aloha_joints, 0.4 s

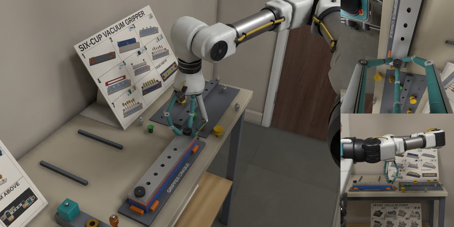R joints 117 70 -109 135 93 -85 83, 463 -284 63, 2 -1 -100, 94 -33 2, 32, tips 0 -22 199, 21 12 200, -19 12 200. Torso joints 256. Base. Camera 149 382 659, 39 -71 -59, -88 -47 -2
[2.042, 1.219, -1.908, 2.361, 1.625, -1.482, 1.456, 0.18, 0.000, -0.022, 0.199, 0.021, 0.012, 0.200, -0.019, 0.012, 0.200, 0.256, 0.000, 0.000, 0.000]

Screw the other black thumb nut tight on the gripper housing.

[2.027, 1.223, -1.885, 2.360, 1.627, -1.492, 0.441, 0.19, 0.000, -0.023, 0.200, 0.021, 0.012, 0.200, -0.019, 0.012, 0.200, 0.255, 0.000, 0.000, 0.000]
